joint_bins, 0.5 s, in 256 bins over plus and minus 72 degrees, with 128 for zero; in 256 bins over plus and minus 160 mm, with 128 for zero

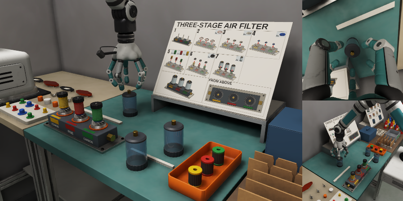R joints -6 39 102 0 39 -10, 593 59 125, 0 0 -100, 96 27 0, 82, tips 0 -49 146, 46 -15 146, 29 39 146, -29 40 146, -46 -15 146. Torso joints 805. Base. Camera -79 -615 391, 72 61 -33, 64 -77 -3

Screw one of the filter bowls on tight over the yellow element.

128 133 127 128 124 128 115 128 134 128 123 130 128 125 124 128 131 124 128 133 130 128 128 128 128 128
